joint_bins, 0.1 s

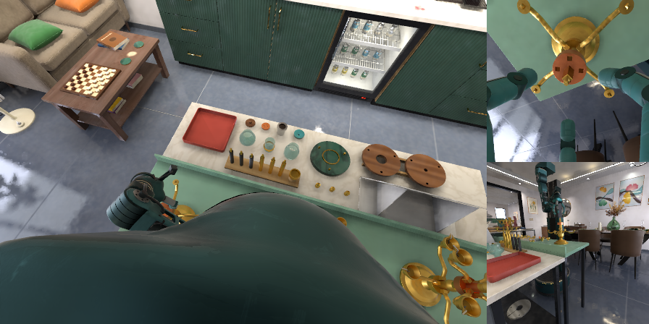R joints -79 4 127 -28 -95 -144, 203 335 1063, 3 10 -99, -85 -52 -8, 73, tips 0 -45 152, 39 22 152, -39 23 153. Torso joints 844. Base. Camera 91 19 1719, 44 13 -89, 28 -96 0

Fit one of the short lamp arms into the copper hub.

134 125 136 126 123 132 88 128 130 128 127 127 128 130 128 128 128 128 128 128
